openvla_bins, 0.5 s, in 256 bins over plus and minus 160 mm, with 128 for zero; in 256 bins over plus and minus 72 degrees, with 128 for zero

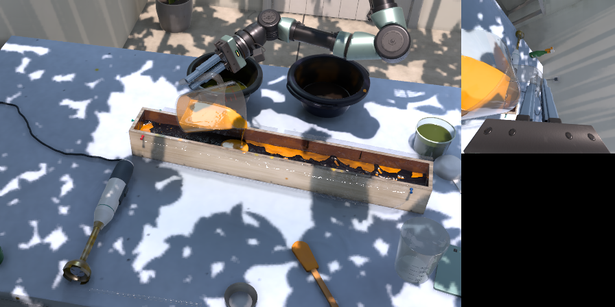R -92 -172 1437, -77 60 -20, -42 -72 -55, 10. Camera 1143, 1 -71 -70

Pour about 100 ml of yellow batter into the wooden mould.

133 129 127 128 128 128 0
